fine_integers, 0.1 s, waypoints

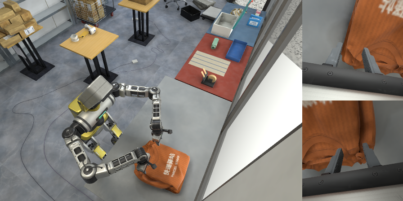R 528 -109 144, 16 0 -99, 19 -98 3, 46. L 509 108 142, 15 1 -99, 18 -98 2, 47. Base. Camera 745 -428 1391, -30 52 -80, 86 51 1
52801,-10895,14443,31075,2933,2514,4639,50905,10811,14158,31120,2773,2420,4685,0,0,0

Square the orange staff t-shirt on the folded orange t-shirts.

53171,-10827,14282,31292,1895,2310,4639,51085,10780,14085,31299,2014,2238,4685,-7,1,-2
